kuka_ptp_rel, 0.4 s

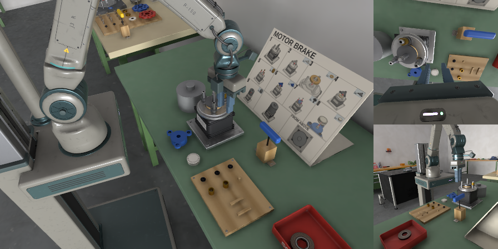R joints 4 22 -8 113 4 45 -35, 502 -82 186, -1 0 -100, 34 -94 -1, 28. Torso joints 544. Base. Camera 247 -672 737, 15 70 -70, 95 -29 -8

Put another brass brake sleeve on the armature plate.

PTP_REL {A1 11.74, A2 5.50, A3 1.79, A4 3.28, A5 0.91, A6 -8.78, A7 -18.38}
